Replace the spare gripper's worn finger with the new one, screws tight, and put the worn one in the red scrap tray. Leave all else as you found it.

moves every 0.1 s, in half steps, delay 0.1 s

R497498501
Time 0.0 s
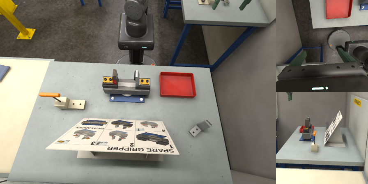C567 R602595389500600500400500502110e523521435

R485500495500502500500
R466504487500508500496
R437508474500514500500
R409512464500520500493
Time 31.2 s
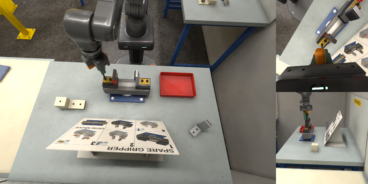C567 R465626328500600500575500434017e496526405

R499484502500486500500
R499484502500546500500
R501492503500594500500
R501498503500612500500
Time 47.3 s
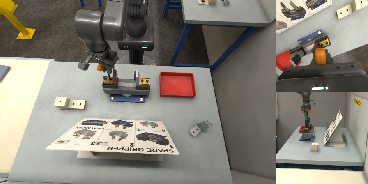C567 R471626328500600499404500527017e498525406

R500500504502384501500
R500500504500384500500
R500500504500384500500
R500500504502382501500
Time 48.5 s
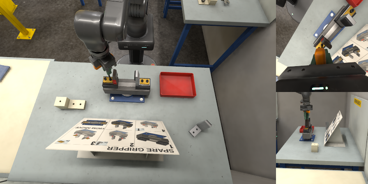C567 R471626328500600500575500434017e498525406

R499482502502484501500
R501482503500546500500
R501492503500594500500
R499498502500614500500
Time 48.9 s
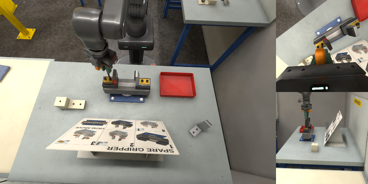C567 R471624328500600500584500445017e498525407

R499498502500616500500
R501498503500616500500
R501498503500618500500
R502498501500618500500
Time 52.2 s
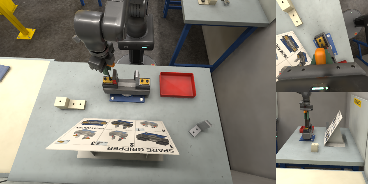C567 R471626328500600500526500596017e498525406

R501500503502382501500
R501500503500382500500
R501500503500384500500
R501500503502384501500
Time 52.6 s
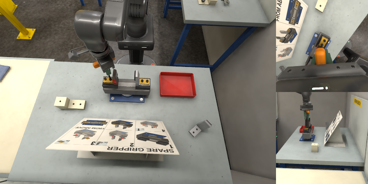C567 R471626328500600500441500581017e498525406

R501500503502382501500
R500500504500382500500
R500500504500384500500
R500500504502384501500
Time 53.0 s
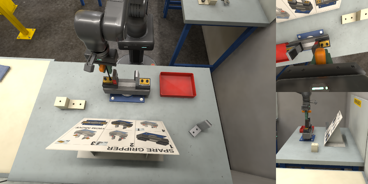C567 R471626328500600499400500504017e498525406

R501500503502382501500
R500500504502382501500
R500500504500384500500
R498500504500384500500
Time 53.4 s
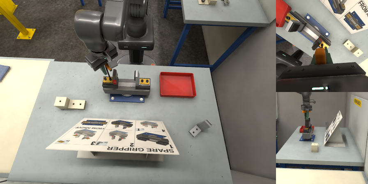C567 R471626328500600500434500425017e498525406

R498500504502384501500
R498500504501382503500
R498500504499382502500
R498500504500384500500
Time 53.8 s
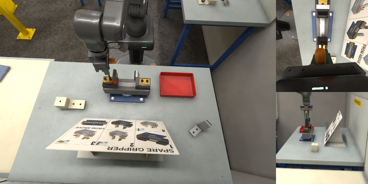C567 R471626328500600500518500402017e498525406

R499500502502384501500
R499498502501390503500
R499490502499432502500
R499482502500486500500
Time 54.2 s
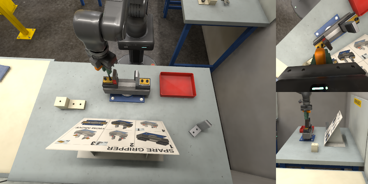C567 R471626328500600500587500450017e498525406

R499484502500546500500
R501494503499594502500
R501498503500614500500
R501498503500616500500
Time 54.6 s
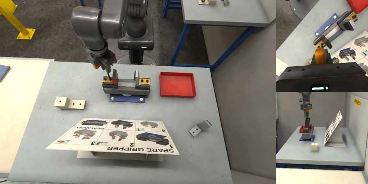C567 R471624328500600500570500428017e498525407

R501498503500616500500
R503498503500616500500
R501498503500616500500
R501498503500618500500
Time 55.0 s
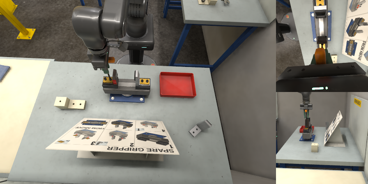C567 R471624328500600500488500401017e498525407

R502500501500618500500
R502500501500616500500
R502498501500616500500
R501498503500616500500
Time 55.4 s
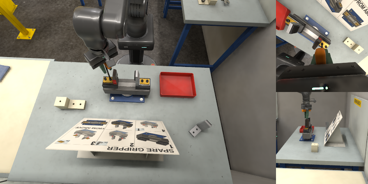C567 R471624328500600500415500447017e498525407

R501498503500618500500
R499498502500618500500
R500498500500616500500
R502498501498616499500
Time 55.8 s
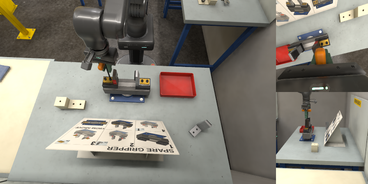C567 R471624328500600500406500533017e498525407

R502498501498618499500
R499498502500618500500
R499500502500616500500
R499498502500616500500
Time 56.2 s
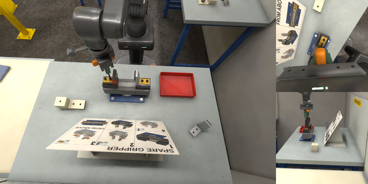C567 R471624328500600500467500594017e498525407

R499498502500618500500
R499498502500618500500
R502498501500616500500
R502498501499608502500
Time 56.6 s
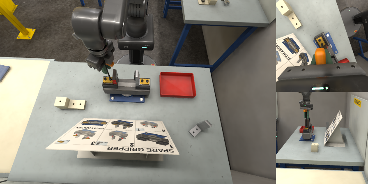C567 R470624328500600500553499585017e498525407

R501508503499568502500
R501516503
hold
R501502503500500500500
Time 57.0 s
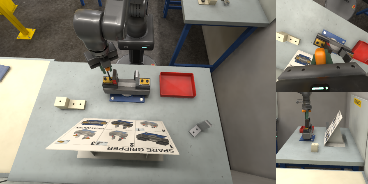C567 R471626328500600500588500547017e498526406

hold
hold
R501500503500450500500
R501500503500400500500
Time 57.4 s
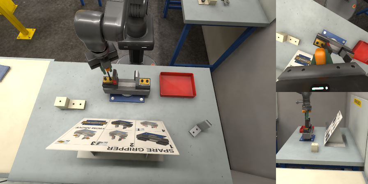C567 R471626328500600500588500547017e498526406

R501500503500384500500
R501500503501384498500
R501500503501384498500
R501500503500384500500
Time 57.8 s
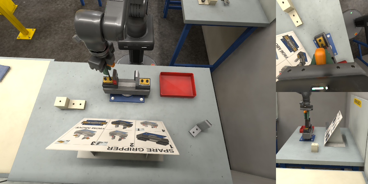C567 R471626328500600500526500597017e498525406

R503500503500384500500
R503500503502382501500
R503500503502382501500
R502500505502384501500
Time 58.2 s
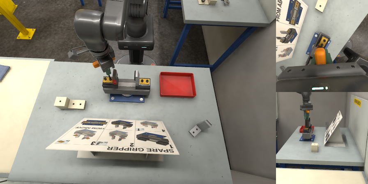C567 R471626328500600499441500581017e498525406

R502500505501384498500
R500500504503382499500
R500500504503382499500
R502500505502384501500
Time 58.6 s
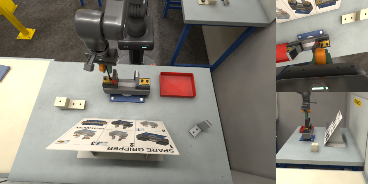C567 R471626328500600499400500504017e498525407

R502500505502384501500
R500500504502382501500
R498500505502382501500
R498500505502384501500
